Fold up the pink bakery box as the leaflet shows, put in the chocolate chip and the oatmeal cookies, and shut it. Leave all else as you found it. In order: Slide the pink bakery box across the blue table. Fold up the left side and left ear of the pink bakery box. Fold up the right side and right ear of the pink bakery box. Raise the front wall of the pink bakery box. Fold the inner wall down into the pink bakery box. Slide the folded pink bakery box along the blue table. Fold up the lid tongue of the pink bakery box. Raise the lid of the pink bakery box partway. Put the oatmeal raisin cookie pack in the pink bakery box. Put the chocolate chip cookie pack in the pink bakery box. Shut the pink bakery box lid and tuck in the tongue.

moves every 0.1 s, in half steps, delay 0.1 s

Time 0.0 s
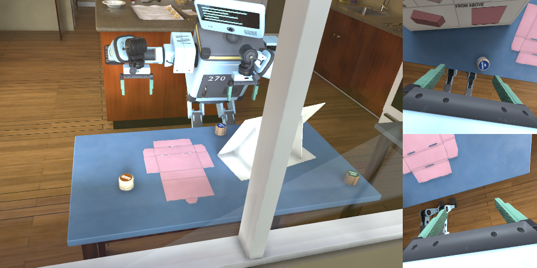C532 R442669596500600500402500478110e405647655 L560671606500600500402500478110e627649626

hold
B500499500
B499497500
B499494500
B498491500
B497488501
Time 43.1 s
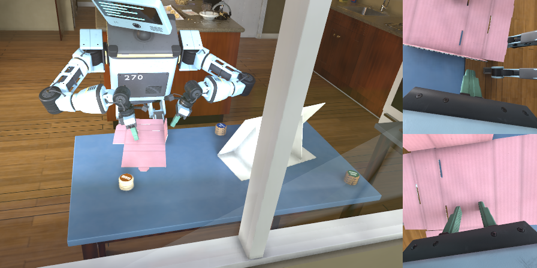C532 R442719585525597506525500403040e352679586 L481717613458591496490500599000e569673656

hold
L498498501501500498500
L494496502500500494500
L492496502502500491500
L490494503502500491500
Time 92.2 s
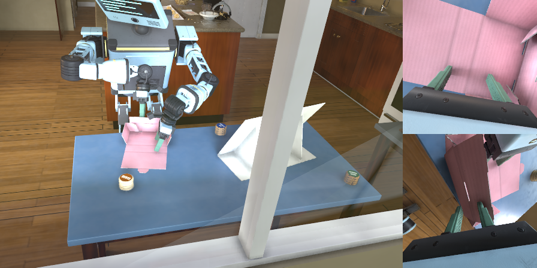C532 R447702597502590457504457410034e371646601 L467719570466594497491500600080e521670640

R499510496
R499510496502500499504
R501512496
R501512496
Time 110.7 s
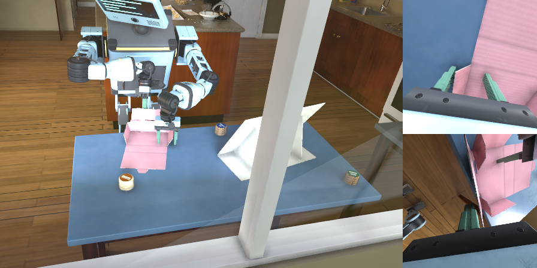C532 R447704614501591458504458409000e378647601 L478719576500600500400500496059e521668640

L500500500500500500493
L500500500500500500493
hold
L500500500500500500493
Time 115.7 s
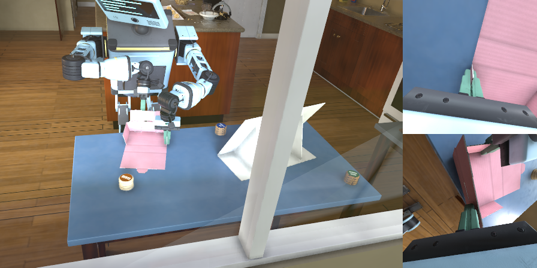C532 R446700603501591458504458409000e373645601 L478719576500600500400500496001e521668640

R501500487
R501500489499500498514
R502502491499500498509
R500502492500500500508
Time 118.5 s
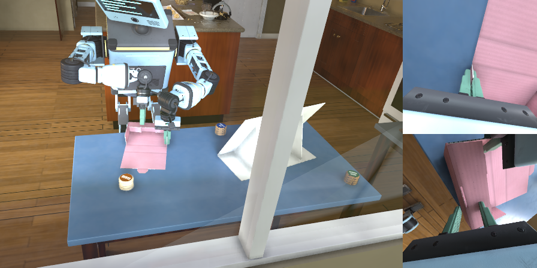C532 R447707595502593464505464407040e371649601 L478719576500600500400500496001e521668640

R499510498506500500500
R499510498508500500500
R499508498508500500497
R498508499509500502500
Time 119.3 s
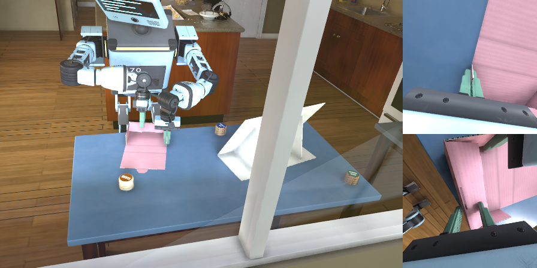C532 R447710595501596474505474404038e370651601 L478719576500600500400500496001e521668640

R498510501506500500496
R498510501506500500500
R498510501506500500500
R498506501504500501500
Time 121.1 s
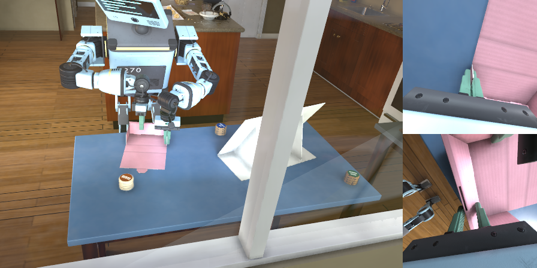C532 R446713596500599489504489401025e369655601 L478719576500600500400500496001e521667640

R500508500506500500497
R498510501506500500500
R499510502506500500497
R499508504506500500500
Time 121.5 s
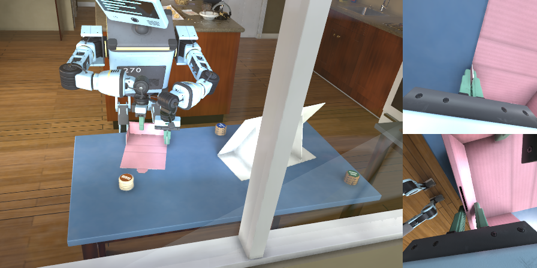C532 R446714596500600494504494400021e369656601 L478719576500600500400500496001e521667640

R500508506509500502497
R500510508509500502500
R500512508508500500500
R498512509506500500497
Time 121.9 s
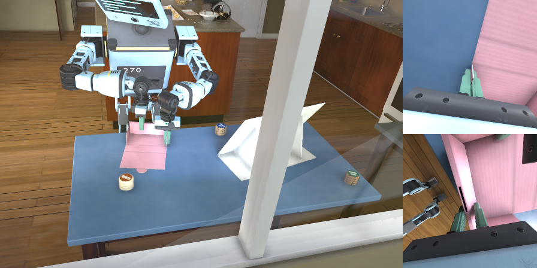C532 R446714596500600498504498400019e369657601 L478719576500600500400500496001e521668640

R498514509
hold
R500500500500500500500 L500500500500500500500
hold
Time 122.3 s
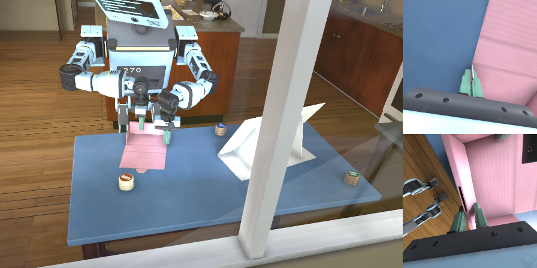C532 R446714597500600499503499400019e369657601 L478719576500600500400500496001e521668640

R500500500500500500497
hold
R500500500502500499497
hold
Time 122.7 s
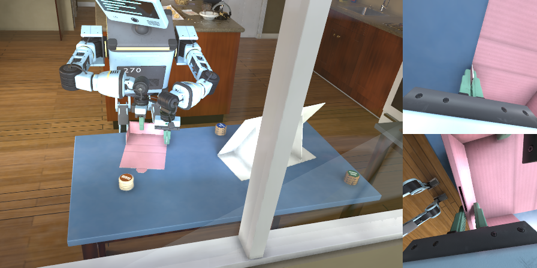C532 R446714597500600499503499400019e369657601 L478719576500600500400500497001e522668640

R499500498500500500504
R499502498
R501506498500500500505
R502510499
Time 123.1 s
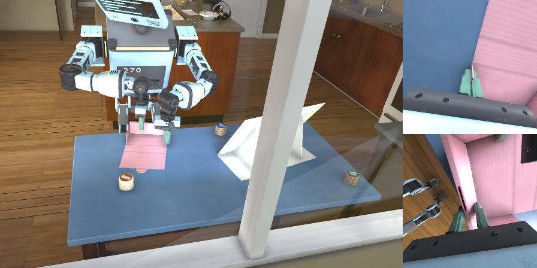C532 R446714596500600499504499400023e369657601 L478719576500600500400500497001e522668640

R500510500
R500510500
R500512500
R500512500
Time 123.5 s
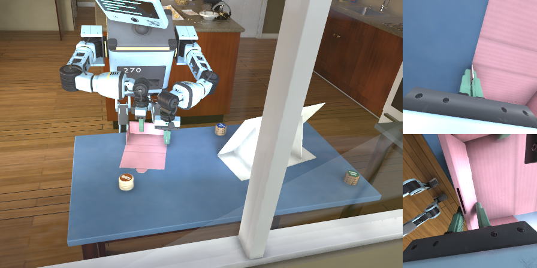C532 R446716596501600499504499400026e369658601 L478719576500600500400500497001e522668640

R499512498
hold
R500504500500500500497
R500502500500500500496
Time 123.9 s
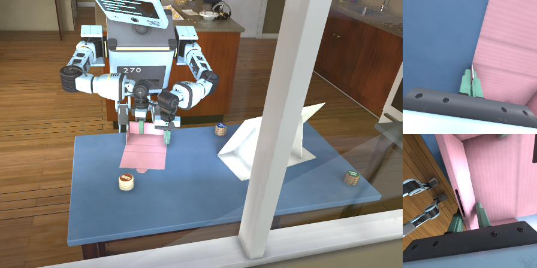C532 R447717596501600499504499400026e369659601 L478719576500600500400500497001e522668640

hold
hold
hold
R499502498500500500495
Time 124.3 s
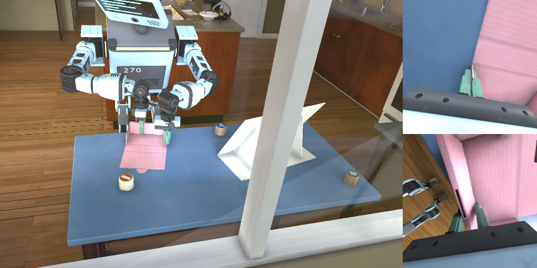C532 R447718596501600499504499400023e369659601 L478719576500600500400500496001e522668640

R498500501
R498500501498502501495
R501500502496502501500
R501502502496500499495
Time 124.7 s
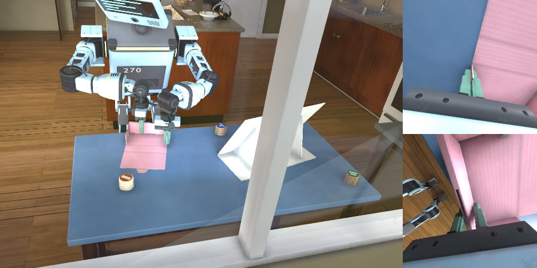C532 R446717597500600498504498400018e369659601 L478719576500600500400500496001e521668640

R501502504
R501502504498502501495
R501500504
R501502504500500500497
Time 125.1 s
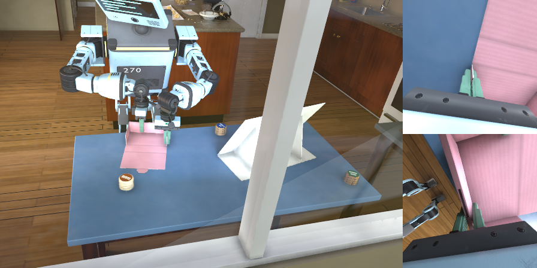C532 R446717597500600496503496400012e369659601 L478719576500600500400500496001e522668640

R501502502502500499497
R501502502
R500502500502500499497
hold
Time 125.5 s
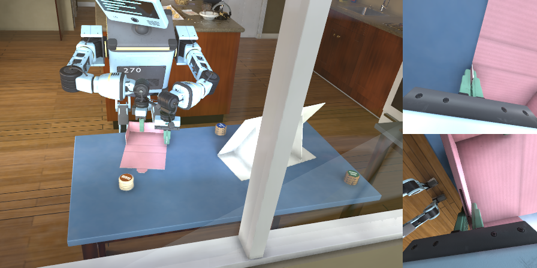C532 R446717598500600497503497400009e369659601 L478719576500600499400500496001e522668640

hold
hold
hold
R501502498500500500500
R501500498502500499500
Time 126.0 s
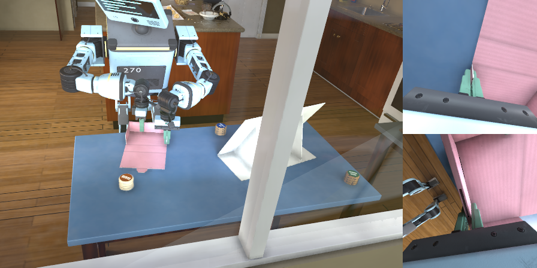C532 R446717598500600499504499400008e369659601 L478719576500600499400500496001e522668640

hold
hold
L500500500500500500521
hold
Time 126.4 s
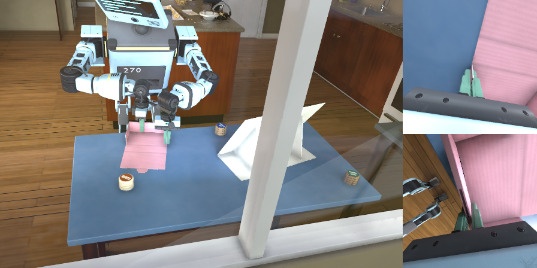C532 R446717598500600500504500400008e369659601 L478719576500600500400500496002e521668640

hold
L500500500
L500498500
L501482502
R500502500502500499500 L501464502
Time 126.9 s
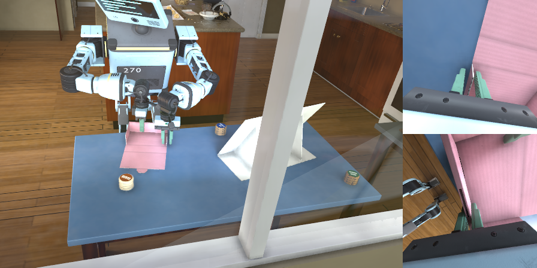C532 R446717598500600499504499400008e369659601 L478719576500600500400500496022e521668640

L501450504
L500444506
L501446512
L502452516500502500500
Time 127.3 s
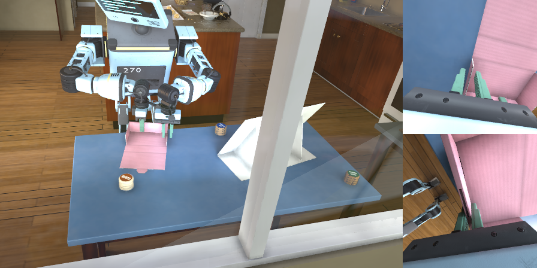C532 R446717598500600500504500400008e369659601 L478709577500600500400500496022e523663639

L502470514499510502500
L499490511499520502497
L496500509499524502500
L496500509497526503500
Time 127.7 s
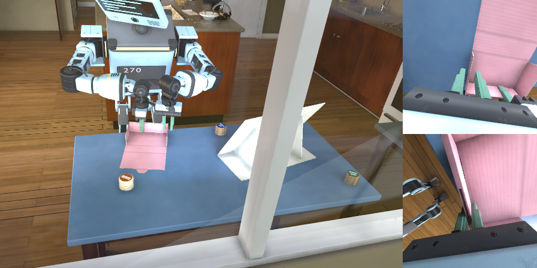C532 R446717598500600500504500400008e369659601 L478703580499600499400499501022e526661640

L498498507497528503500
L496498507497528503497e515498509
L496498507497528503500
L498500507495530505500
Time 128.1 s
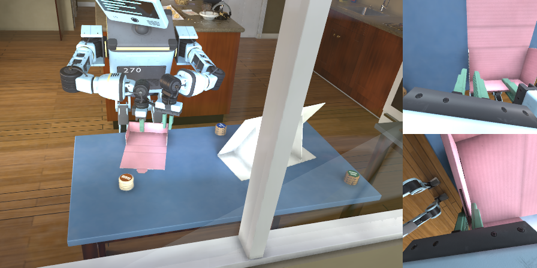C532 R446717598500600500504500400008e369659601 L477702582496600497403497524016e528662641

L498500507495530505500
L496500507497530503497
L495498505497532503500
L493498506495532503500
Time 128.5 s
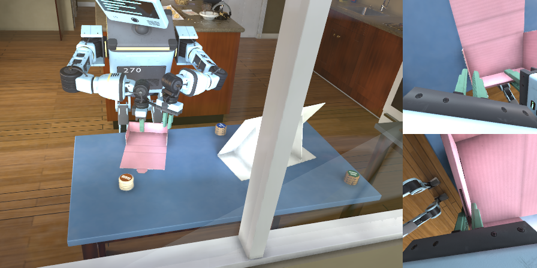C532 R446717598500600500504500400008e369659601 L477702583492600495409495542013e531662643

L495498505495532505500
L495500505497532505497
L495500505497530503500
L496500507495530503500e509494504
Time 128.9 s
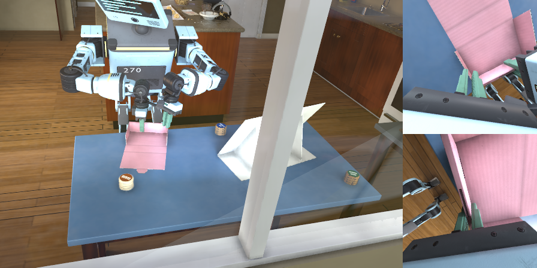C532 R446717598500600500504500400008e369659601 L476702585488599494422494563010e532663644

L496500507495530503500
L496500507497530503500
L494500508497532505500
L494500508497530505497
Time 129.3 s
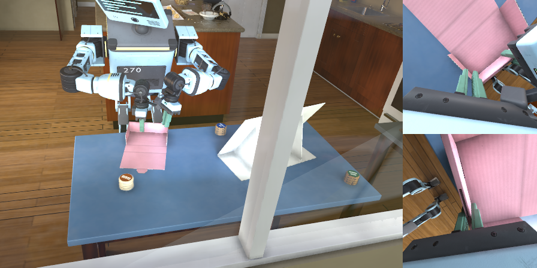C532 R446717598500600500504500400008e369659601 L475702586485599494439495579010e534663645

L494500510497528503500
L494500510497528503500
L496500509495528503500
L495500512495528503500
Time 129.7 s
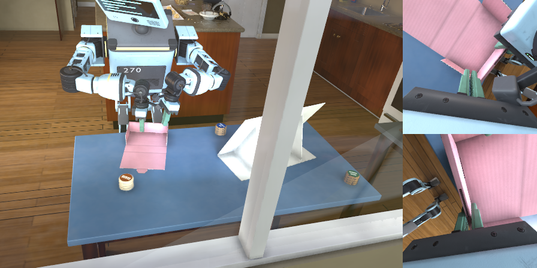C532 R446717598500600500504500400008e369659601 L473702588480598496460496592004e535664646

L493498512497526503500
L493498512497524503497
L493500514497524503500
L492500517499522502500
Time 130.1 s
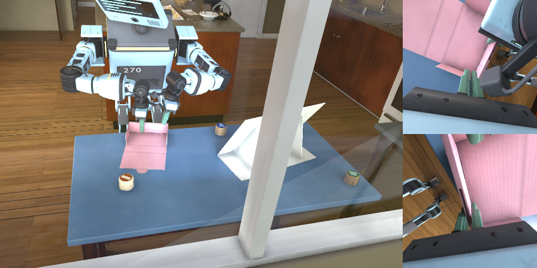C532 R446717598500600500504500400008e369659601 L472702591477597497479498598003e537665647

L492500517499520502500
L492502517499518502500
L487506520499512502500
L481510522
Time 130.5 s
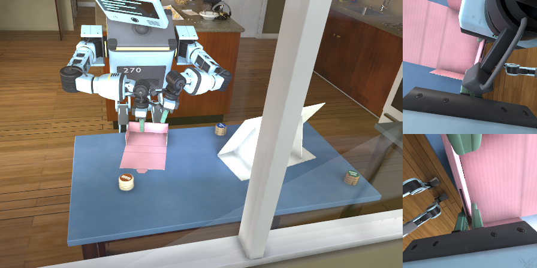C532 R446717598500600500504500400008e369659601 L471701594475597499493500600000e537666648

L485508514500502500500
hold
hold
L500500500
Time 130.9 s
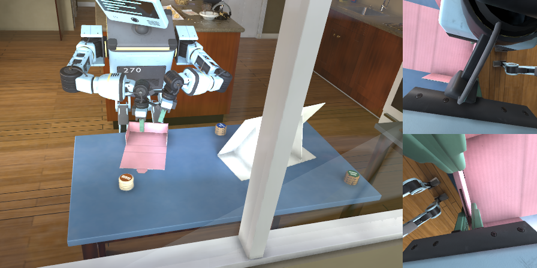C532 R446717598500600500504500400008e369659601 L468703597474597499497500600000e537667648

hold
L498504501
L498506501
L496506501
L498506501500498500500
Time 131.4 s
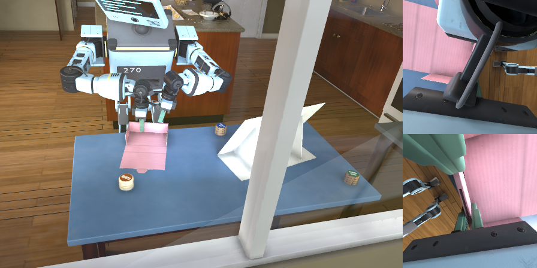C532 R446717598500600500504500400008e369659601 L467704597474597499497500600000e537667648

hold
hold
L500500500
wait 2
L498506501
L496510501
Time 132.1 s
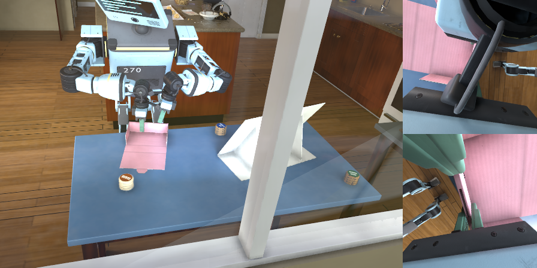C532 R446717598500600500504500400008e369659601 L467704598474597499496500600000e537668648

L496514501
L498514499
L496516499
hold
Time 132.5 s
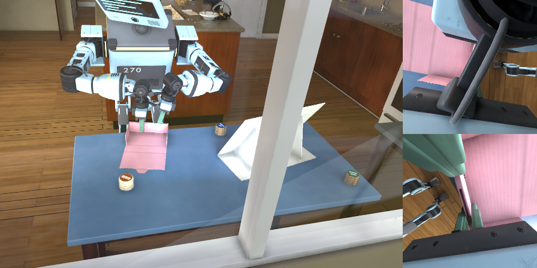C532 R446717598500600500504500400008e369659601 L467706598474597499496500600000e537669648

L498514499
hold
L498512499
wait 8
L496514499
hold
hold
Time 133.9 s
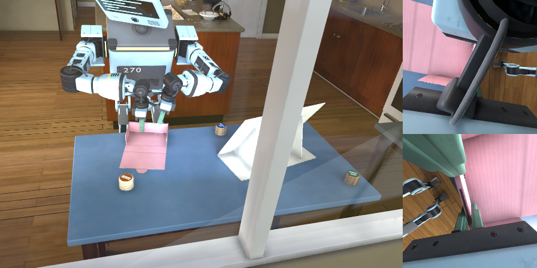C532 R446718598500600500504500400008e369659601 L467706598475597499496500600000e537669648

R500500500500500500504
hold
hold
L496512501
hold
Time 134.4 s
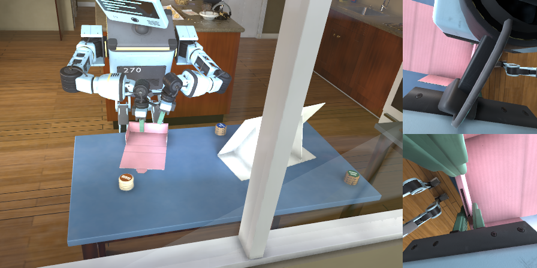C532 R446717598500600500504500400012e369659601 L467706597475597499496500600000e537669648

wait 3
L500496500
L502488499
L504478499
L509474502501500502516
